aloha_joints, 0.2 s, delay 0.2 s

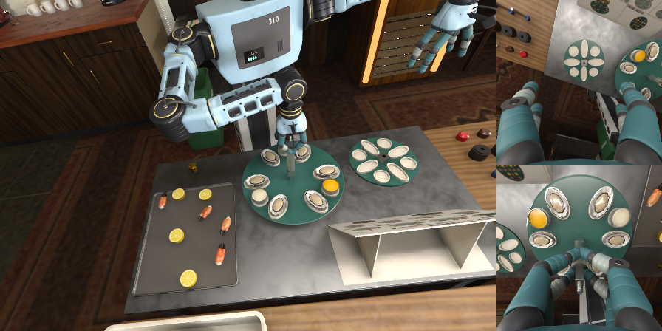R joints 77 30 -82 113 -100 95 11, 392 -54 250, 0 0 -100, -33 -94 0, 0, tips 18 -3 129, 19 6 130, -19 11 131, -19 -10 131. L joints 110 68 -88 98 -80 109 -58, 451 355 427, 0 0 -100, 0 -100 0, 112, tips 19 66 131, 19 -66 131, -19 -66 131, -19 66 131. Torso joints 812. Base. Camera 864 -310 824, -63 14 -77, 39 91 -15
[1.917, 1.191, -1.536, 1.710, -1.388, 1.904, -1.020, 1.00, 0.019, 0.066, 0.131, 0.019, -0.066, 0.131, -0.019, -0.066, 0.131, -0.019, 0.066, 0.131, 1.346, 0.532, -1.436, 1.974, -1.745, 1.664, 0.187, 0.00, 0.018, -0.003, 0.129, 0.019, 0.006, 0.130, -0.019, 0.011, 0.131, -0.019, -0.010, 0.131, 0.812, 0.000, 0.000, 0.000]

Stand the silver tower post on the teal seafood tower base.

[1.917, 1.192, -1.536, 1.710, -1.388, 1.904, -1.019, 1.00, 0.019, 0.066, 0.131, 0.019, -0.066, 0.131, -0.019, -0.066, 0.131, -0.019, 0.066, 0.131, 1.339, 0.533, -1.441, 1.977, -1.754, 1.657, 0.190, 0.00, 0.018, 0.022, 0.111, 0.019, -0.032, 0.098, -0.019, -0.029, 0.099, -0.019, 0.030, 0.098, 0.812, 0.000, 0.000, 0.000]
